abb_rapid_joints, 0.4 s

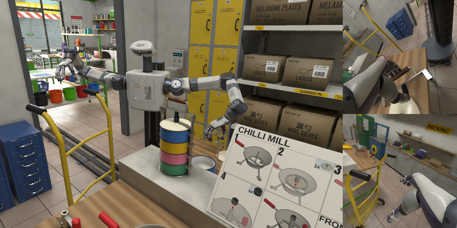R joints 72 106 -31 119 114 -70 31, 384 -384 366, 20 36 -91, 98 -4 20, 96, tips 15 -12 123, 21 106 124, 4 106 125, -13 107 122, -28 104 102. L joints 37 104 -53 91 139 -80 -102, 341 529 84, 1 0 -100, -13 99 0, 70, tips 15 -4 124, 21 -88 125, 4 -89 125, -13 -87 121, -28 -85 110. Torso joints 614. Base. Camera 1512 574 638, -91 -24 -34, -27 96 2
T_ROB_R: MoveAbsJ [72.1,106.2,-31.0,118.8,114.5,-70.3,31.0], vmax, fine, tool0;
T_ROB_R: g_MoveTo 96.0;
T_ROB_R: Set_thumb [15.0,-12.0,123.1];
T_ROB_R: Set_index [21.1,105.7,124.2];
T_ROB_R: Set_middle [4.0,106.2,125.3];
T_ROB_R: Set_ring [-12.5,106.7,121.6];
T_ROB_R: Set_little [-28.1,104.4,102.2];
T_ROB_L: MoveAbsJ [37.0,104.2,-52.6,91.2,139.1,-79.8,-101.7], vmax, fine, tool0;
T_ROB_L: g_MoveTo 69.7;
T_ROB_L: Set_thumb [15.3,-3.9,124.3];
T_ROB_L: Set_index [20.8,-88.4,125.0];
T_ROB_L: Set_middle [4.2,-88.8,125.4];
T_ROB_L: Set_ring [-13.1,-87.4,121.4];
T_ROB_L: Set_little [-27.7,-84.7,109.5];
Set_torso [614.0];
Set_base [0.0,0.0,0.0];

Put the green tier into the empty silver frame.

T_ROB_R: Set_index [21.1,105.6,124.3];
T_ROB_R: Set_middle [3.9,106.2,125.3];
T_ROB_R: Set_ring [-12.6,106.7,121.6];
T_ROB_L: MoveAbsJ [36.5,102.8,-53.7,96.0,136.4,-81.4,-107.7], vmax, fine, tool0;
T_ROB_L: g_MoveTo 54.9;
T_ROB_L: Set_thumb [15.3,-20.7,124.2];
T_ROB_L: Set_index [21.2,-78.6,125.0];
T_ROB_L: Set_middle [4.7,-83.8,125.1];
T_ROB_L: Set_ring [-13.2,-85.5,121.4];
T_ROB_L: Set_little [-27.7,-85.2,109.5];
Set_base [0.0,-0.1,0.0];
